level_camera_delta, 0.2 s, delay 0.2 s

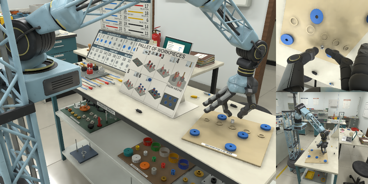R 408 506 910, -6 100 2, -98 -7 18, 21, tips 0 -23 176, 30 122 160, 0 21 178, -30 123 159. Base. Camera 566, 0 41 91, 100 1 0

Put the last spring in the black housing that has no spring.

R498507501500500499499t500500500i500504496m500500500r500503497 B500500500
